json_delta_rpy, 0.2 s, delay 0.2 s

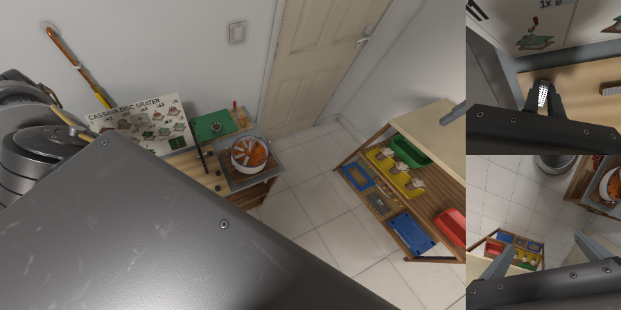R 577 -290 536, 0 0 -100, 0 100 0, 110. L 120 683 29, 0 0 -100, 51 -86 0, 15. Base. Head 32 59. Camera 108 37 813, 43 27 -86, 53 -85 0

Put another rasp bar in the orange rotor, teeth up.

{"left": {"position": {"x": 11.5, "y": -13.9, "z": 20.9}, "rotation": {"roll": 0.1, "pitch": -0.1, "yaw": -1.9}, "grip": 0.07}}
